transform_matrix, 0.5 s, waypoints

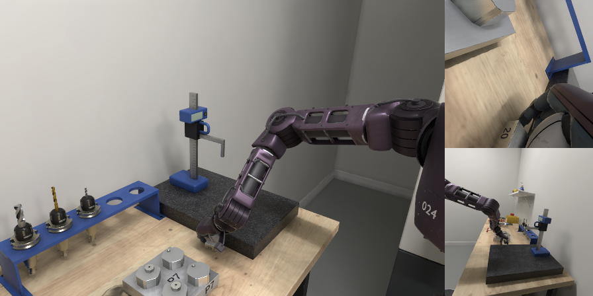R 441 -396 16, -24 -28 -93, 77 -63 0, 17, tips 13 19 104, 13 60 105, 5 36 60, -8 34 54, -18 33 48. Camera 544 381 623, -15 -92 -36, -99 15 3
matrix: 0.588 0.773 -0.238 0.441 0.719 -0.635 -0.283 -0.396 -0.370 -0.004 -0.929 0.016; gripper: 0.017; thumb: 0.013 0.019 0.104; index: 0.013 0.060 0.105; middle: 0.005 0.036 0.060; ring: -0.008 0.034 0.054; little: -0.018 0.033 0.048

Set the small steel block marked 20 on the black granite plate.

matrix: 0.589 0.773 -0.238 0.440 0.719 -0.635 -0.283 -0.401 -0.370 -0.004 -0.929 0.069; gripper: 0.002; thumb: 0.016 0.048 0.094; index: 0.017 0.032 0.095; middle: 0.005 0.036 0.054; ring: -0.008 0.034 0.050; little: -0.018 0.033 0.046
